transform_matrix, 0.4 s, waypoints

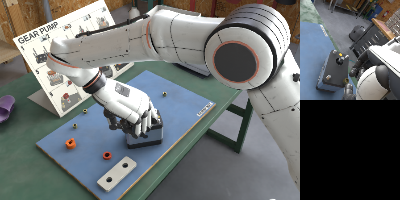R 581 -51 98, 0 0 -100, -86 -50 0, 9, tips 24 45 154, 25 88 156, 9 62 105, -14 57 93, -31 56 85. Base. Camera 199 396 708, 44 -62 -64, -82 -58 0
matrix: 0.503 -0.865 0.001 0.581 -0.864 -0.503 -0.004 -0.051 0.005 0.001 -1.000 0.098; gripper: 0.009; thumb: 0.024 0.045 0.154; index: 0.025 0.088 0.156; middle: 0.009 0.062 0.105; ring: -0.014 0.057 0.093; little: -0.031 0.056 0.085
base: 0.000 0.000 0.000

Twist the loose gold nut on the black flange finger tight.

matrix: 0.502 -0.865 -0.002 0.585 -0.865 -0.502 -0.002 -0.070 0.001 0.002 -1.000 0.098; thumb: 0.025 0.046 0.154; index: 0.025 0.089 0.156; ring: -0.014 0.058 0.093; little: -0.030 0.056 0.085
base: 0.000 0.001 0.000
